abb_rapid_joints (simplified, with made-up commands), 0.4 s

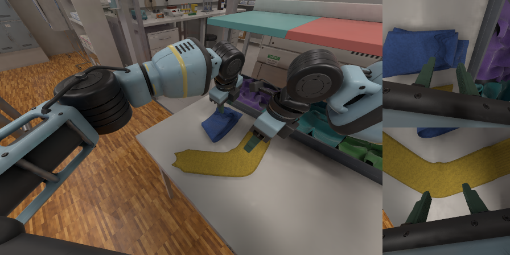R joints 121 38 -77 110 90 -94 22, 498 -136 892, 9 11 -99, 76 -64 -1, 60. L joints 126 -1 -87 56 79 -75 106, 674 -57 880, 32 -17 -93, 69 -63 35, 40. Torso joints 304. Base. Head 9 46. Camera 225 12 1206, 69 10 -72, 15 -99 0
T_ROB_R: MoveAbsJ [121.5,38.3,-76.7,110.4,89.8,-94.2,21.9], v10, fine, tool0;
T_ROB_R: g_MoveTo 59.7;
T_ROB_L: MoveAbsJ [125.9,-0.8,-86.7,55.6,79.4,-75.3,106.3], v10, fine, tool0;
T_ROB_L: g_MoveTo 40.5;
Set_torso [304.3];
Set_base [0.0,0.0,0.0];
Set_head [8.5,45.8];

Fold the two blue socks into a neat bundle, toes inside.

T_ROB_R: MoveAbsJ [121.7,38.2,-76.6,110.4,90.0,-94.4,22.0], v10, fine, tool0;
T_ROB_L: MoveAbsJ [129.7,7.2,-86.8,69.5,85.7,-83.6,99.6], v200, fine, tool0;
T_ROB_L: g_MoveTo 47.9;
Set_torso [302.4];
Set_base [0.0,-0.1,0.0];
Set_head [8.6,45.8];
